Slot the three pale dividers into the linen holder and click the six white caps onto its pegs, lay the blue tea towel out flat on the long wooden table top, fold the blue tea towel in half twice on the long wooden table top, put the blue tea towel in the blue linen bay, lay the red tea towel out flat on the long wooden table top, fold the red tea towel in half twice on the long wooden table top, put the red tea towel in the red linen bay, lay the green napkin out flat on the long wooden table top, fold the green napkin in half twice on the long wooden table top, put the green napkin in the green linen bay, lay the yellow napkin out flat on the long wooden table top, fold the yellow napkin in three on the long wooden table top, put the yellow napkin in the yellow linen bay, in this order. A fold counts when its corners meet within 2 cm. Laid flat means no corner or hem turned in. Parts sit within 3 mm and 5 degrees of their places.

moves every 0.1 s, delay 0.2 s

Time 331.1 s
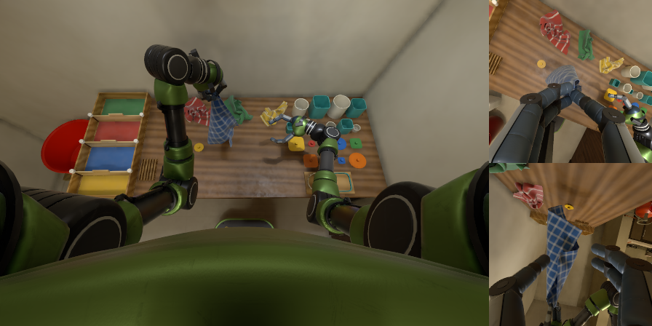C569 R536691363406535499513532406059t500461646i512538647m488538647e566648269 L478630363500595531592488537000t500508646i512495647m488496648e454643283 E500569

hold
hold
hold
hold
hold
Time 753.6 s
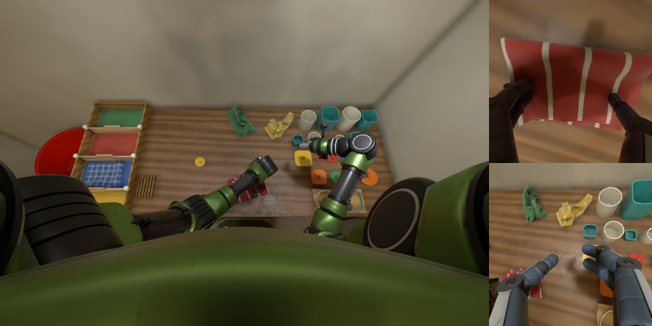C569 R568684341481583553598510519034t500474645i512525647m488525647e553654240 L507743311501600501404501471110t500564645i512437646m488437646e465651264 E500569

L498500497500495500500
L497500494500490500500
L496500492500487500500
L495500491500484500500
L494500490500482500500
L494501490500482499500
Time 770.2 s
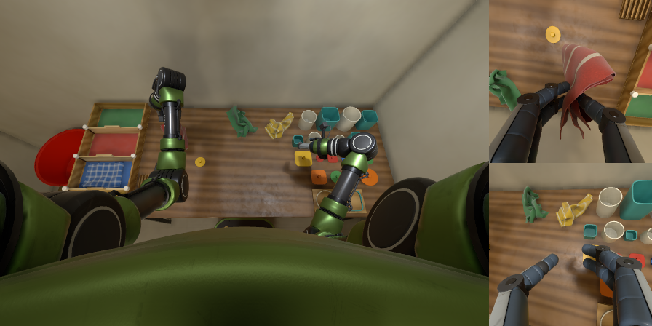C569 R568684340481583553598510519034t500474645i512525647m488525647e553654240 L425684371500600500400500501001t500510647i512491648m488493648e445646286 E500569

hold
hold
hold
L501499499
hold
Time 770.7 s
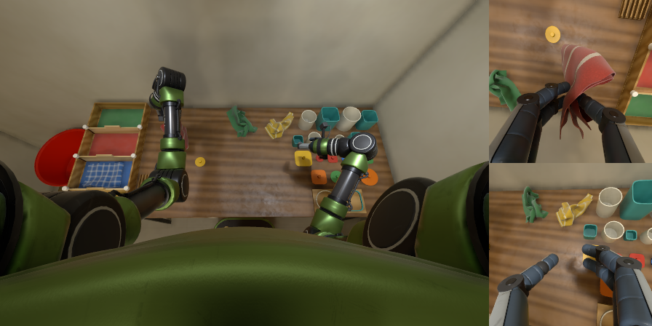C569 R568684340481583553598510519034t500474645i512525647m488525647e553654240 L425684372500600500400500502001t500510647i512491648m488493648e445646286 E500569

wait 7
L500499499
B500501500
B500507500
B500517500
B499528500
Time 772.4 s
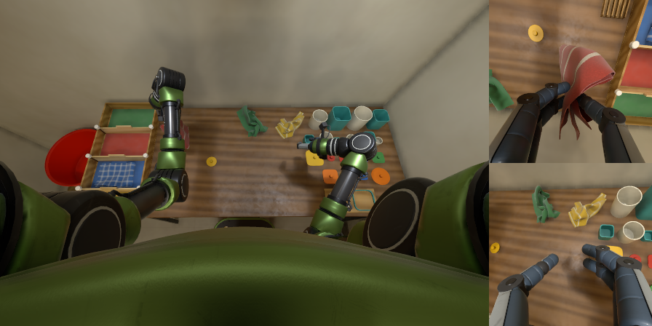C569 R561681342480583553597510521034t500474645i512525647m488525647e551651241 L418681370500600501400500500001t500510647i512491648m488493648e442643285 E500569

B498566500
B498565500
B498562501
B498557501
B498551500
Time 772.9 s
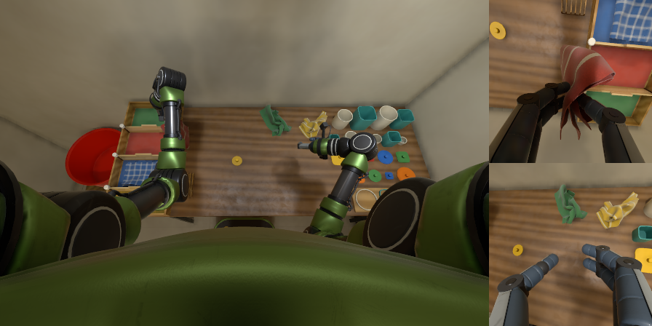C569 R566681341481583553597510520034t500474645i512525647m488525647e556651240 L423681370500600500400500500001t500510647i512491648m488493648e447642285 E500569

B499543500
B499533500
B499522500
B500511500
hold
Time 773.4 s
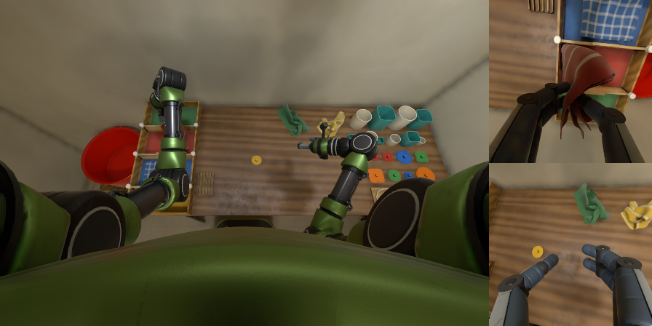C569 R564683343481583553597509521034t500474645i512525647m488525647e553653243 L421683372501600501400501500001t500510647i512491648m488493648e444645287 E500569

hold
hold
hold
hold
hold
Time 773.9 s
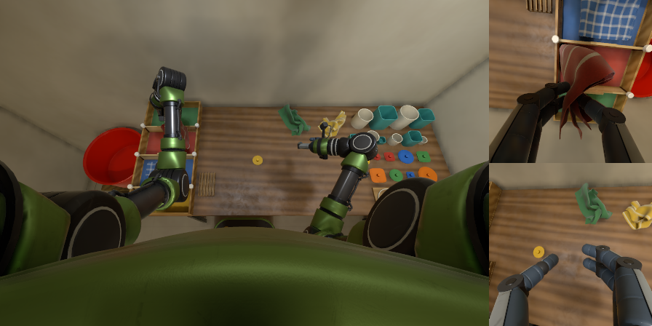C569 R564683343480583553597510521034t500474645i512525647m488525647e550653242 L421683372500600501400500500001t500510647i512491648m488493648e441645287 E500569

hold
hold
hold
hold
hold
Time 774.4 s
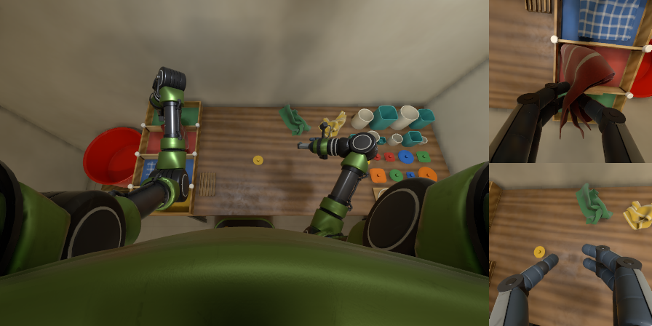C569 R564683343480583553597510521034t500474645i512525647m488525647e551653242 L421683372500600501400500500001t500510647i512491648m488493648e442645287 E500569

hold
hold
hold
hold
hold
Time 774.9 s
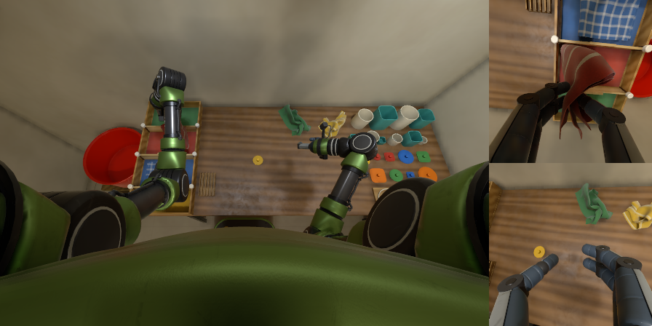C569 R564683343480583553597510521034t500474645i512525647m488525647e551653242 L421683372500600501400500500001t500510647i512491648m488493648e442645287 E500569

hold
hold
L498500499500500498500
L496500499500500496500
L493501500500500492500
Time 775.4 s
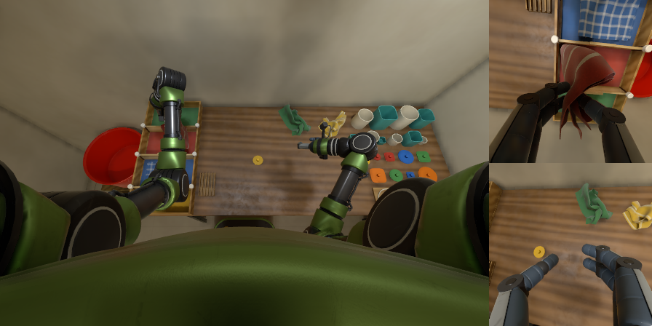C569 R564683343480583553597510521034t500474645i512525647m488525647e551653242 L421683372500600501400500500001t500510647i512491648m488493648e442645287 E500569

L490502500500500489500
L487503501500500486500
L485503501500500485500
L484503501500500484500
L484502500500500484500
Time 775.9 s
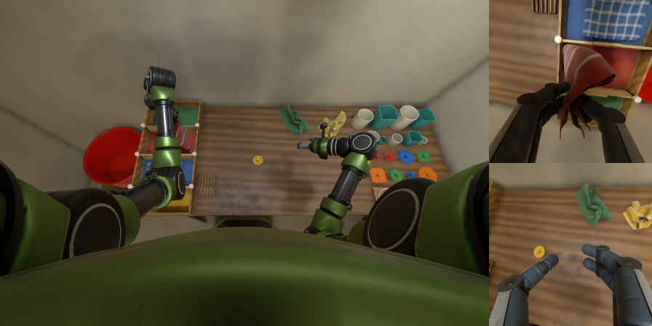C569 R564683343480583553597510521034t500474645i512525647m488525647e551653242 L418684372513599500401513500001t500509647i512491648m488493648e439644288 E500569

L484502501501500484500
L484502501501500484500
L485503501501500484500
L486504500500500485500
L489503500500500487500
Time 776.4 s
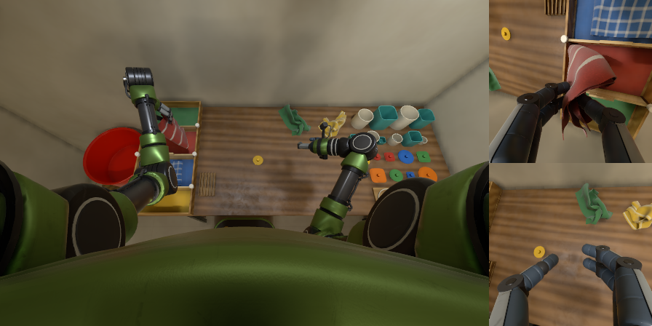C569 R564683343480583553597510521034t500474645i512525647m488525647e551653242 L413685373533594500406533500000t500509647i512491648m488493648e433642290 E500569

L492502500500500491500
hold
hold
L500499499500500499500
hold
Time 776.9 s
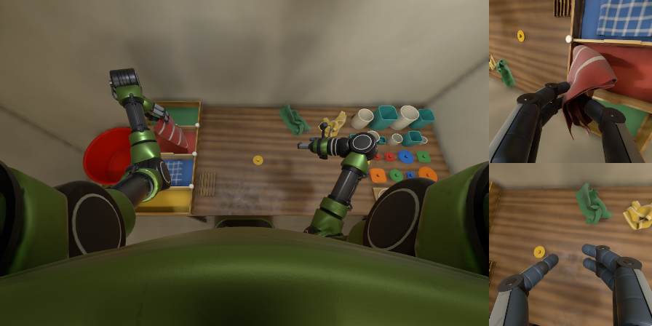C569 R564683343480583553597510521034t500474645i512525647m488525647e551653242 L410686373546589500411546500000t500509647i512491648m488493648e428640292 E500569

hold
hold
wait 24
L501499499501501500500
L502499499502503500500
L504499499503506500500
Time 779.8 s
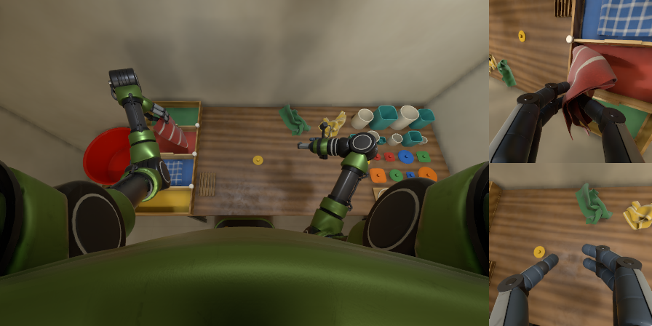C569 R564683343480583553597510521034t500474645i512525647m488525647e551653242 L410686373547588500412547500000t500509647i512491648m488493648e428640292 E500569

L505499499504509501500
L506499500506511501500
L506500500507512501500
L507500500507512501500
L507500500507513501500
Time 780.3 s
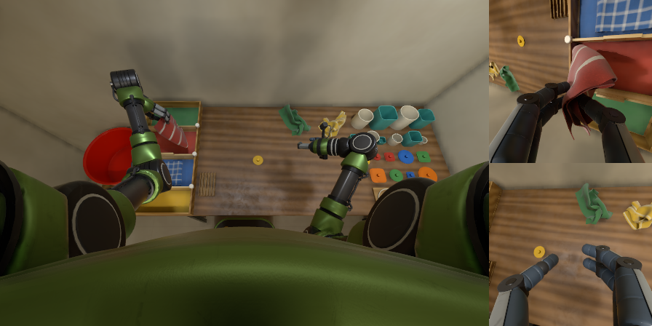C569 R564683343480583553597510521034t500474645i512525647m488525647e551653242 L411686373546589500412546510000t500509647i512491648m488493648e429641291 E500569

L507500501507513501500
L507500501507513501500
L507500501507513501500
L506500500507513501500
L506500500507513501500
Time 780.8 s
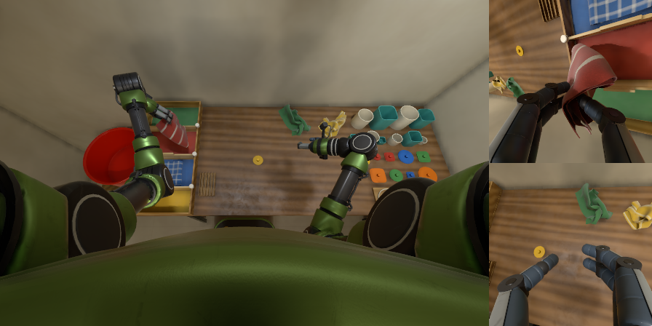C569 R564683343480583553597510521034t500474645i512525647m488525647e551653242 L413687374545589500415543529000t500509647i512491648m488493648e430643288 E500569

L506500500506512501500
L505500499505509500500
L503499500504507500500
hold
hold
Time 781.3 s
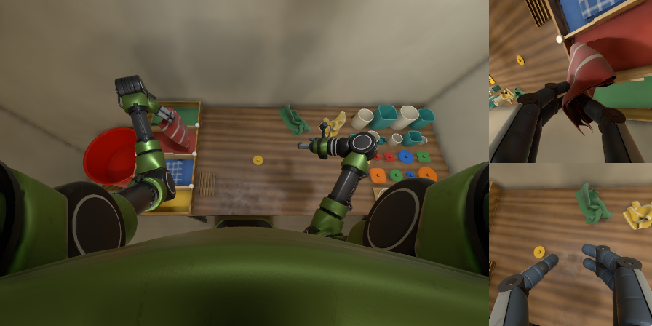C569 R564683343480583553597510521034t500474645i512525647m488525647e551653242 L416687375544590500420539546000t500509647i512491648m488493648e431644286 E500569

hold
hold
hold
hold
hold
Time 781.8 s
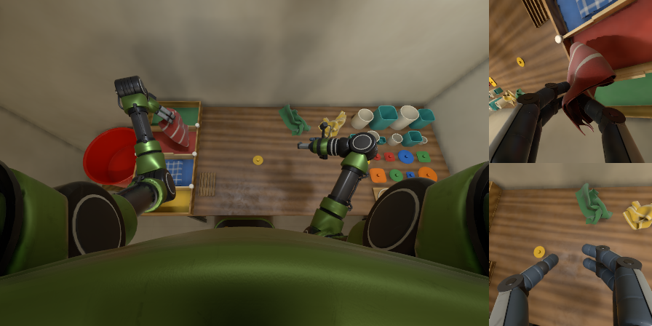C569 R564683343480583553597510521034t500474645i512525647m488525647e551653242 L416687375544590500421538549000t500509647i512491648m488493648e431645285 E500569

hold
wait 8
L501499498
L502500497
L504500494
L506500492
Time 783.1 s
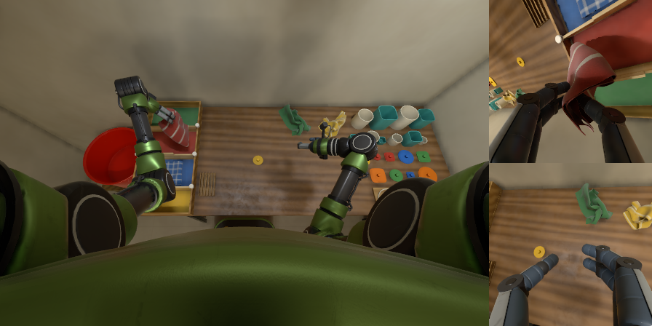C569 R564683343480583553597510521034t500474645i512525647m488525647e551653242 L416687375544590501421538548000t500509647i512491648m488493648e431645285 E500569

L507501491
L508501491
L507501493
L505501494
hold
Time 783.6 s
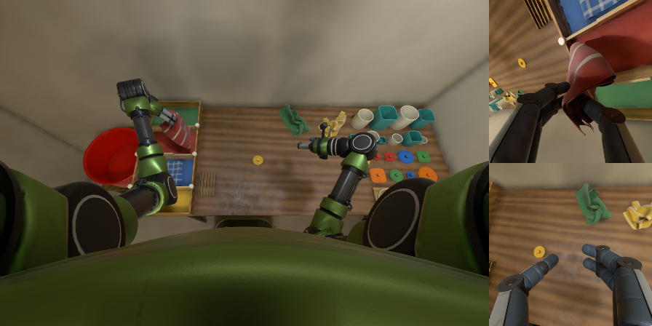C569 R564683343480583553597510521034t500474645i512525647m488525647e551653242 L418687372544590501421538548000t500509647i512491648m488493648e433646283 E500569

hold
hold
hold
hold
R500501499 L500500499
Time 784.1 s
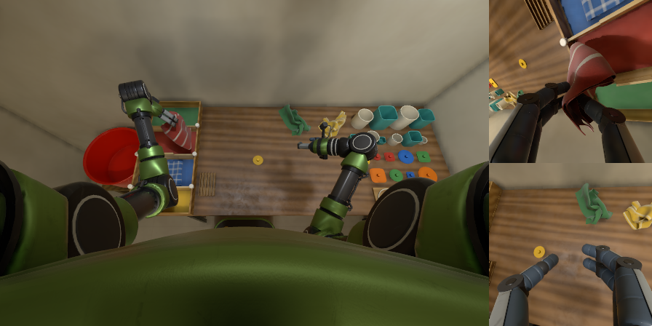C569 R564683343480583553597510521034t500474645i512525647m488525647e551653242 L419688371544590501421538548000t500509647i512491648m488493648e433646281 E500569

R500506499e501506501 L500505499e500506501
R500514499e501515501 L500514499e500515501
R500524499e500523501 L500524499e500523501
R500531499e500528500 L501531499e500527500
R500533499e500529500 L501533499e500529500
R500533499e500529500 L501532499e500529500
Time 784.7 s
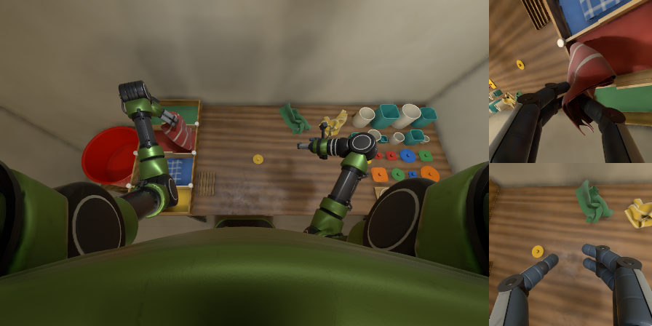C569 R560688344481583553598510519034t500474645i512525647m488525647e546656243 L416693374544590500422538550000t500509647i512491648m488493648e429650284 E500569

R500529499e500529501 L500529499e500529501
R501523499e501529502 L500522499e500528502
L500513499
R501506499
L500501499
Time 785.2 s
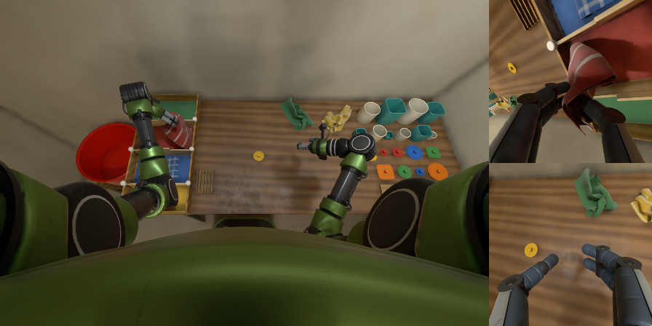C568 R566683347480583553597510522034t500474645i512525647m488525647e554651246 L421688374544590501421538548000t500509647i512491648m488493648e436645283 E500569

hold
hold
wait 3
L498501499499499500500
L495504499498497499500
L490508500497495498500
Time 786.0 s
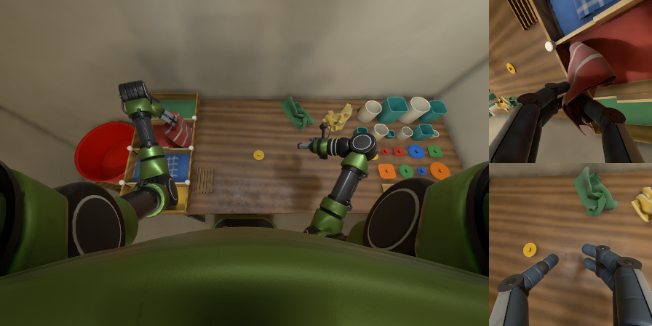C569 R565686343480583553597510521034t500474645i512525647m488525647e553655242 L420690371544590501421538548000t500509647i512491648m488493648e434649280 E500569

L486512501496492497500
L482515501495490497500
L480516501494489497500
L479517501494489498500
L479518501494489499500
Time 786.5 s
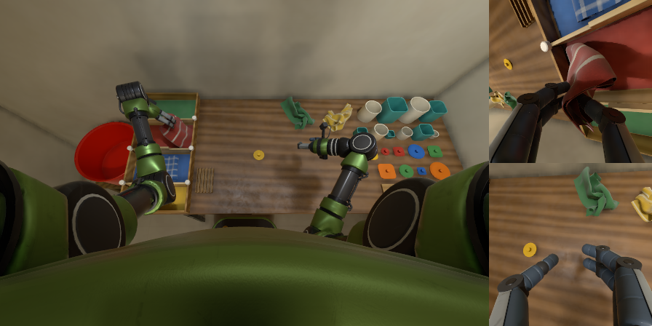C569 R565686343480583553597510521034t500474645i512525647m488525647e553655242 L415694371547588500419543539000t500509647i512491648m488493648e432648283 E500569

L480518501494489500500
L480518500494488501500
L480518500495489502500
L480519500495490503500
L480519500496491505500
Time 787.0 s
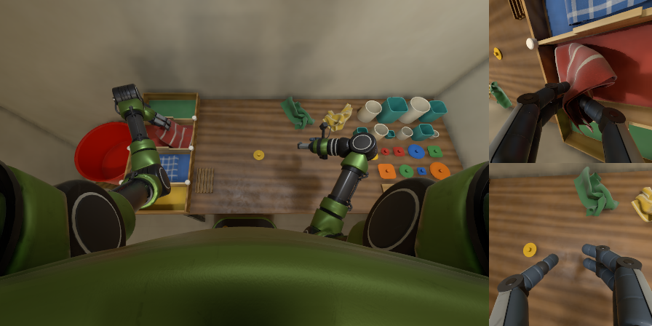C569 R565686343480583553597510521034t500474645i512525647m488525647e553655242 L407702372548588500415547523000t500509647i512491648m488493648e429645287 E500569

L480518500496492506500
L480517500497493507500
L480517500497493508500
L481517500497494509500
L482517500498494511500
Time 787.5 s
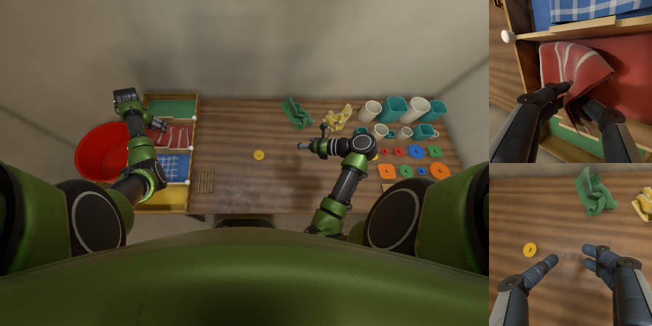C569 R565686343480583553597510521034t500474645i512525647m488525647e553655242 L399709372543590500410542510000t500509647i512491648m488493648e426642291 E500569

L482517500498495512500
L482517500499495514500
L483516500499496514500
L485515499499497514500
L487513500500498513500
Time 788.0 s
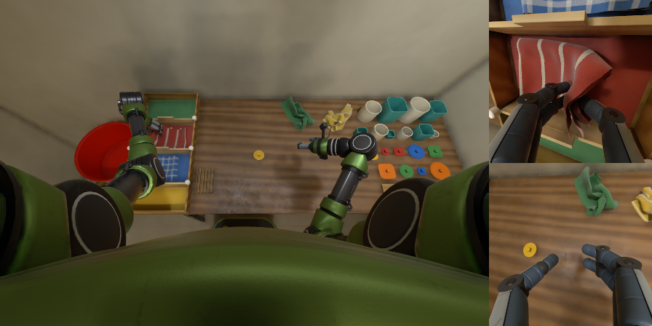C569 R565686343480583553597510521034t500474645i512525647m488525647e553655242 L392716372529596500404529502000t500509647i512491648m488493648e425641293 E500569

L490511499500499511500
L492508499500500508500
L495506499500500506500
L497503499
hold
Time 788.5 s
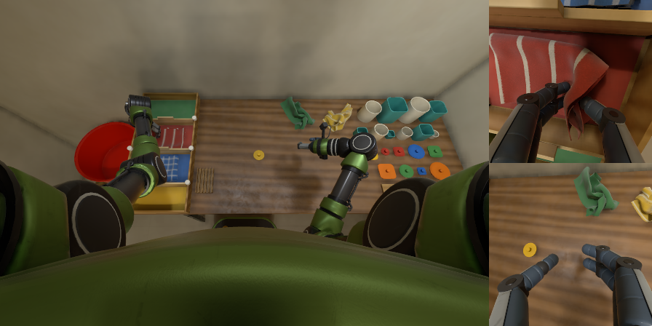C569 R565686343480583553597510521034t500474645i512525647m488525647e553655242 L387721372515599500401515500000t500509647i512491648m488493648e426640295 E500569

hold
hold
L498499499500500502500m500507497
L496499499500500504500t500496497i500502498m500501498
L493499499500500507500t500507499i500492499m500491499
L491499499500500509500t500515499i500486499m500485499
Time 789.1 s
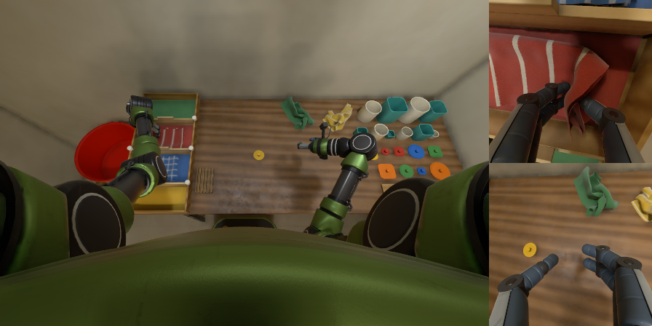C569 R565686343480583553597510521034t500474645i512525647m488525647e553655242 L386722372512599500401512500000t500509647i512491648m488493648e427640295 E500569

L490499499501500510500t500516499i500485499m500484499
L490498499501500510500t500511500i500490500m500489500
L490497498500500509500t500504500m500495500
L490494499500500509500i500499500
L493488498
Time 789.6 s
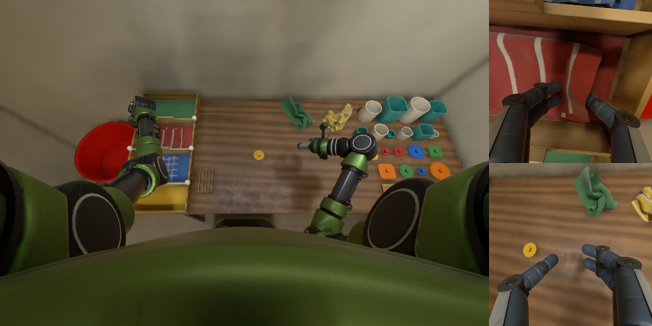C569 R565686343480583553597510521034t500474645i512525647m488525647e553655242 L382722372501600500400501500030t500524646i512477646m488477646e428641294 E500569

L496481499
L500472498500500500500
L502466498500500498500
L505462498500500496500
L507460498500500496500
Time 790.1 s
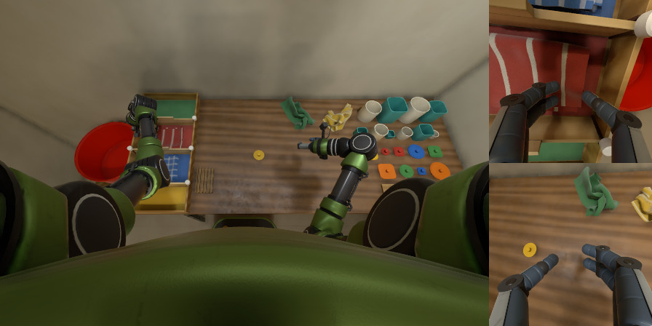C569 R565686343480583553597510521034t500474645i512525647m488525647e553655242 L379717372494600500400494500032t500525646i512476646m488476646e429642293 E500569

L507464499500500496500
L506470498500500496500
L504481498
hold
L501495499
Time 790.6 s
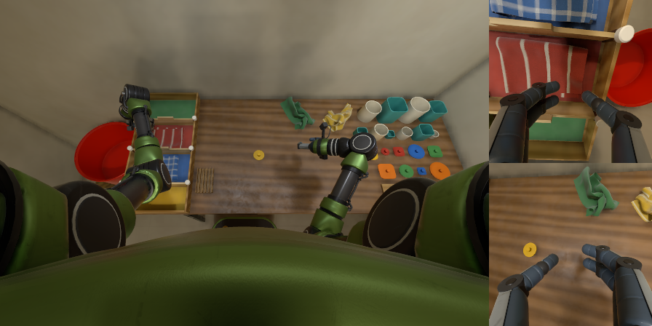C569 R565686343480583553597510521034t500474645i512525647m488525647e553655242 L382703372498600500400498500032t500525646i512476646m488476646e429643290 E500569

hold
hold
hold
B500499500
B500494500
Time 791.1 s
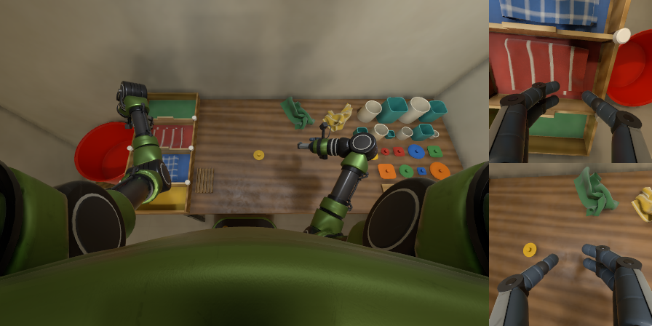C569 R565686343480583553597510521034t500474645i512525647m488525647e553655242 L382701372500600500400500500032t500525646i512476646m488476646e429643290 E500569

B501484500
B501472500
B501461500
B501451500
B502443500
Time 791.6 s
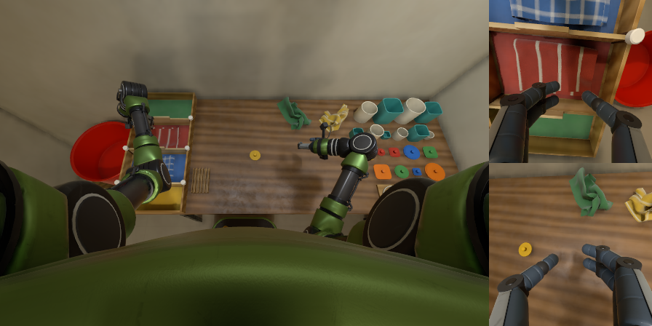C569 R573683341482583553598509519034t500474645i512525647m488525647e558653240 L390700373501600500400501501032t500525646i512476646m488476646e435641291 E500569

B502438501
B502434501
B502433500
B502433500
L501499499 B501436500
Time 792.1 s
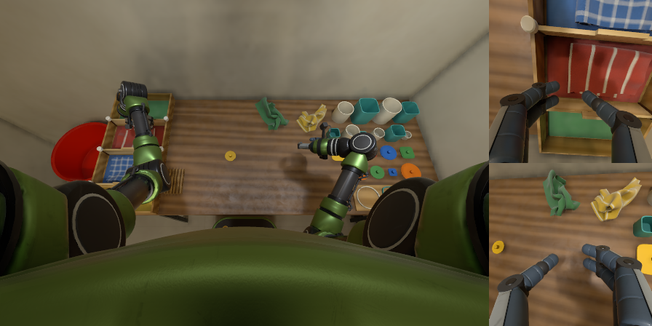C569 R572683342480583553597510521034t500474645i512525647m488525647e557653241 L389698370500600500400500499032t500525646i512476646m488476646e433641289 E500569

B501441500
B502448500
B502456500
B501466500
B500478500
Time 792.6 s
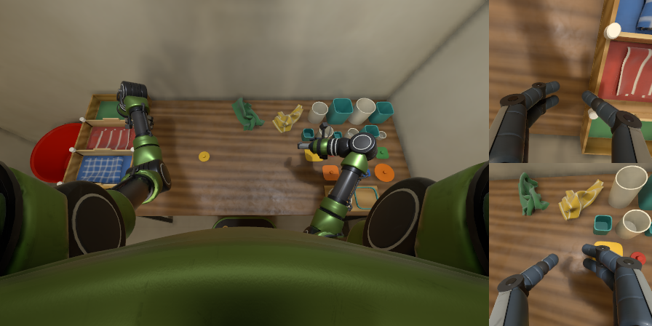C569 R568684344480582553597510521034t500474645i512525647m488525647e552653243 L385698373500600500400500500032t500525646i512476646m488476646e429642292 E500569

B500490501
R496498498
hold
hold
hold
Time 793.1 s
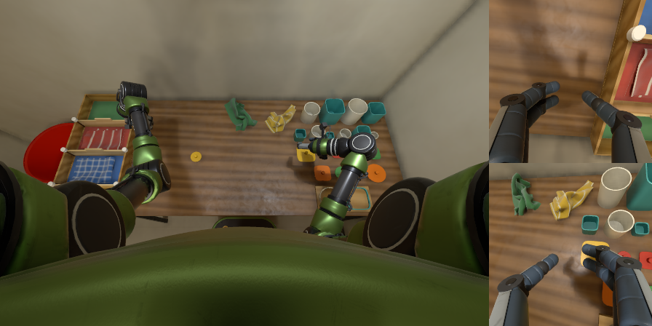C569 R564685343481583553597510520034t500474645i512525647m488525647e550654243 L381700374500600500400500501032t500525646i512476646m488476646e427642292 E500569

hold
hold
hold
hold
hold
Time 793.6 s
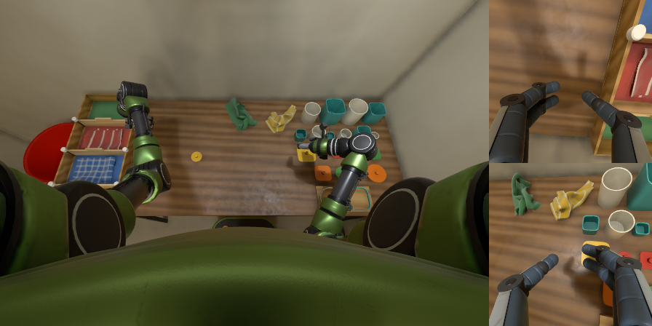C569 R568681342481583553598510519034t500474645i512525647m488525647e553651242 L385697375500600500400500502032t500525646i512476646m488476646e431639292 E500569

L507500500501498499500t500506500i500493500m500493500
L516499501502496499500t500515500i500485500m500485500
L531499502504492498500t500516500i500484500m500484500
L544499502506488497500
L556500503507485495500
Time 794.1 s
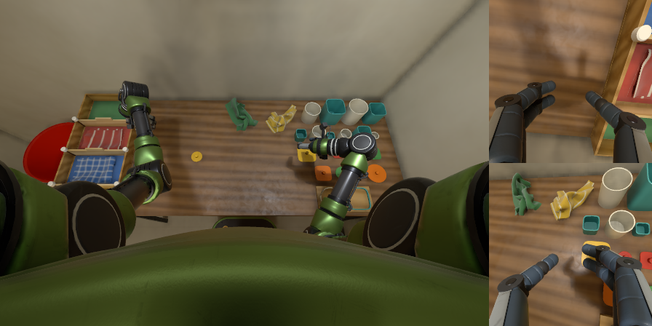C569 R568681342481583553598510519034t500474645i512525647m488525647e553651242 L388697375501600501400501499050t500534646i512468647m488467647e432639292 E500569

L562500503508483494500
L565501503509482494500
L566501503509481494500
L566502503509481494500
L566501503509481493500
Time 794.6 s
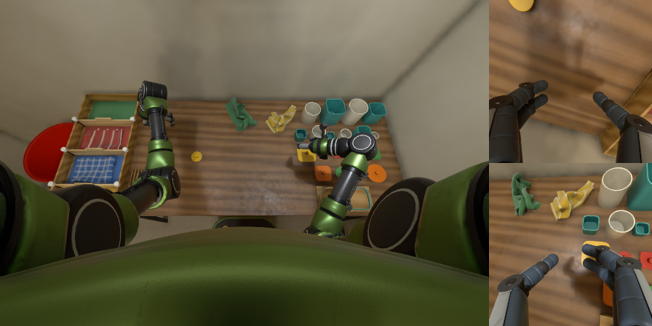C569 R568681342481583553598510519034t500474645i512525647m488525647e553651242 L410697377505599512402508479065t500542646i512460646m488459647e438642289 E500569

L567502504508481493500
L568503505508481492500
L567504508507481491500
L566505509506481490500
L564507511506481488500
